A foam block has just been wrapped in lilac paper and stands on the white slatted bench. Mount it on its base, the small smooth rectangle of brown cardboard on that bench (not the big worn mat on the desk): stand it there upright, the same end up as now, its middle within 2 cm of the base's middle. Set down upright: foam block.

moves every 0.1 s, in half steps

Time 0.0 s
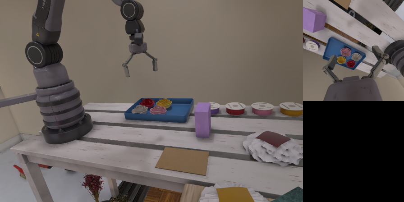C520 R491532407500600500408500460092

hold
R512504498500506500500
R530508495500516500500
R550516489500526500500
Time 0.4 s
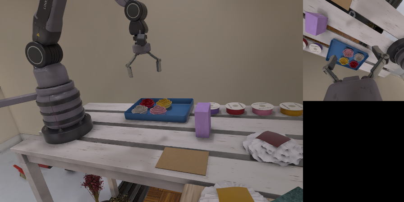C520 R495533406500600500405500468092

R569522486500532500500
R583528483500534500500
R594532484500534500500
R597538481500534500500
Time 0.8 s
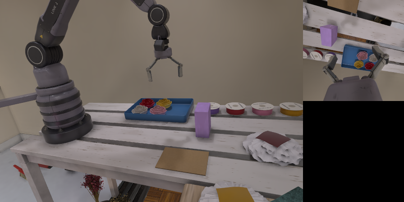C520 R513539402500600500400500492092

R597542481500534500500
R593550481500532500500
R590556482501534498500
R576562485501534498500
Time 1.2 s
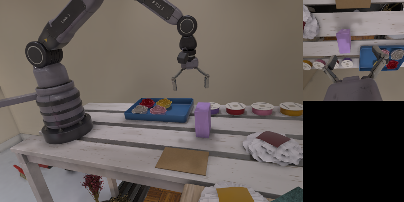C520 R530548399499600500401499514092

R557562489499534497500
R538556492498530499500
R519544495500524500500
R507526499500514500500
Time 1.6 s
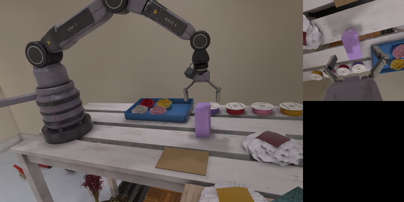C520 R539561397500600500407500536092

hold
R500502500
hold
hold
R499514502
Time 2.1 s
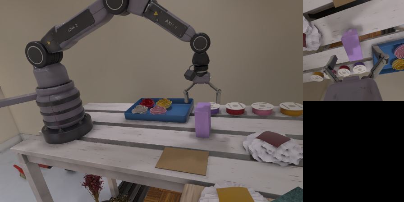C520 R539561397500600500407500537092

R499536502
R498552504
R499556502500500500475
R499546502
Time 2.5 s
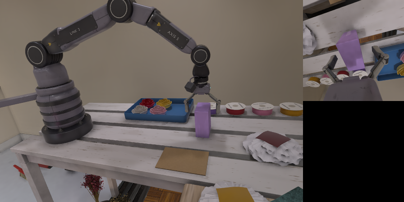C520 R539572397500600500407500537090

R500530500
R500516500
hold
hold
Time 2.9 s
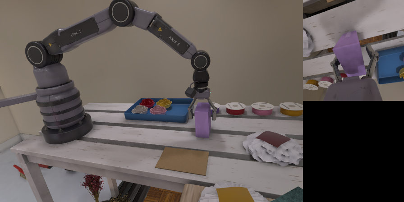C520 R539575397500600500407500537067

R500500500500500500468
hold
hold
hold
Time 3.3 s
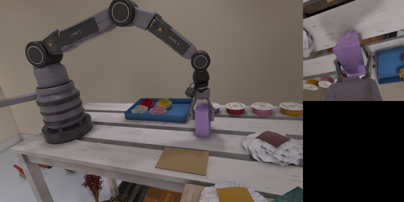C520 R539575397500600500407500537050

hold
hold
hold
hold
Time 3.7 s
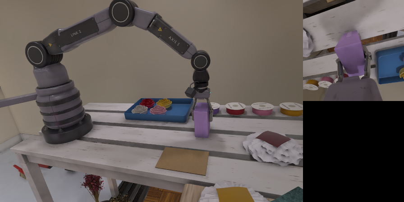C520 R539575397500600500407500537044

R500498500
R500492500
R501480498
R497466497
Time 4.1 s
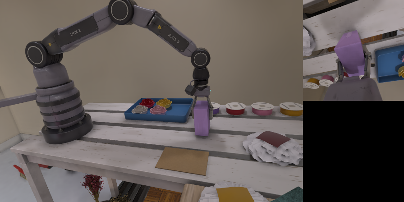C520 R539572397500600500407500537044

R494458493
R492462488
R492474488
R494486493
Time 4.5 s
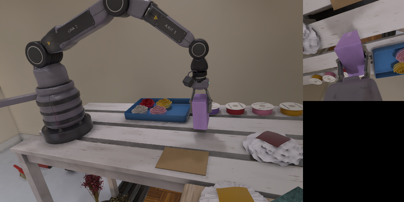C520 R537565395500600500407500537044

hold
hold
R499500497
R491494485
R479486467
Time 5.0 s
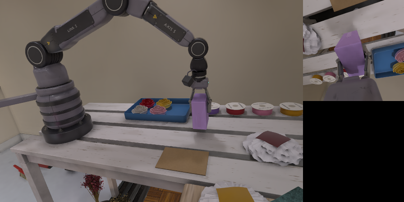C520 R536564394500600500407500537044

R465480448
R455480433
R446486423
R441494414
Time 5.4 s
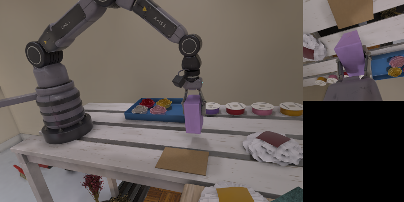C520 R527561381500600500407500537044

R440508411
R442524417
R455542437
R472552460
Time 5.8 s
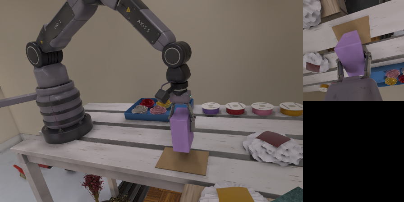C520 R517564365500600500407500537044

R485548478
R495538491
R501524498
R500514500
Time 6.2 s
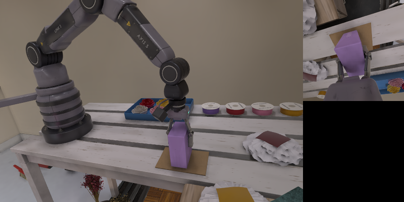C520 R514574361500600500407500537044

hold
R500502500501502498500
hold
hold
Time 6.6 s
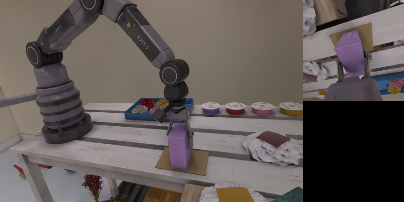C520 R514574361500600500407500537044

R499502502500500500521
hold
hold
hold
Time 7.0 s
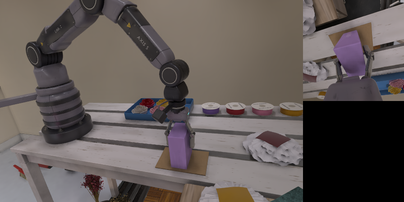C520 R514574361500600500407500537058

hold
hold
R500496500500500500527
R500482500
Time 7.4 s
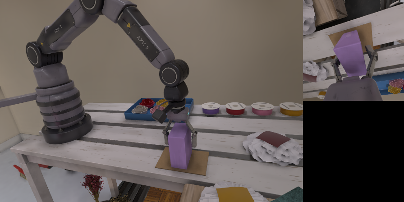C520 R514574361500600500407500537066

R500466500
R502444501
R500426500
R501408498
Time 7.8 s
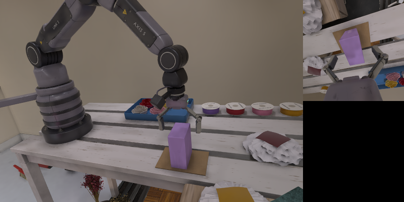C520 R514563361500600500407500537092

R501402498
R500414500
R500438500
R500466500
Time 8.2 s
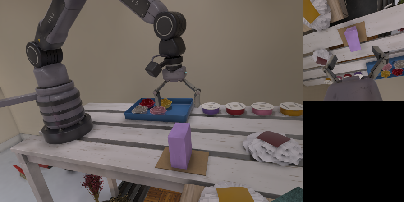C520 R514546361500600500407500537092

hold
hold
hold
hold
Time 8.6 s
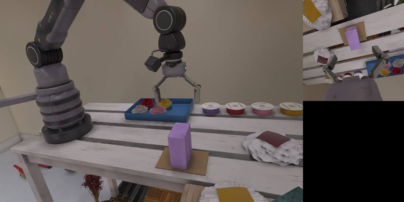C520 R514544361500600500407500537092

hold
hold
hold
hold
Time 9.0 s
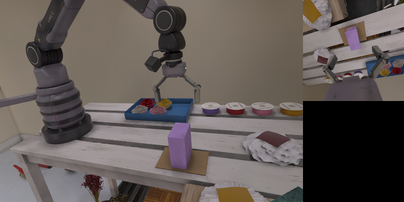C520 R514544361500600500407500537092

done
